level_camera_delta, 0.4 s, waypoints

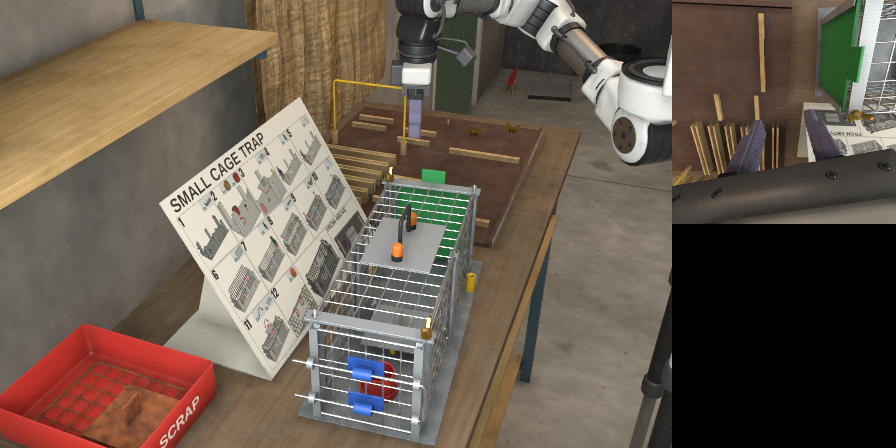R 130 513 1208, 0 100 -1, -14 -1 -99, 46. Base. Camera 732, -1 51 86, 100 2 0

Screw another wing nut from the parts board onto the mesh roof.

R563509620501444500500 B500500500
